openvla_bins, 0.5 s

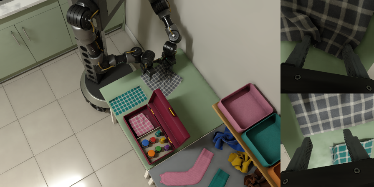R 46 -120 1892, -2 49 87, 60 70 -38, 56. L 203 -200 1993, 3 49 87, -55 -72 42, 57. Base. Camera 1753, 3 -40 -91

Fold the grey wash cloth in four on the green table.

128 128 128 128 128 128 131 129 132 130 145 117 133 149 128 128 128
